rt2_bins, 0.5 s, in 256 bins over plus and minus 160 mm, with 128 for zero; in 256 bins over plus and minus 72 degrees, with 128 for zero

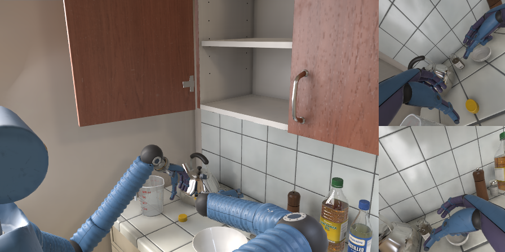R 844 336 120, 46 78 -42, 86 -50 0, 66, tips 15 1 143, 24 82 142, 6 82 142, -9 31 70. L 714 469 124, 11 3 -99, -97 -20 -11, 62, tips 15 -3 143, 23 -80 143, 6 -80 142, -10 -81 137. Camera -31 -595 783, 59 76 -27, 79 -61 -3

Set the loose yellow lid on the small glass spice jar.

0 140 139 112 128 128 128 110 128 128 128 128 128 128 128 128 128 128 128 128 126 117 104 126 137 126 120 128 128 128 128 128 128 128 128 128 128 128 128
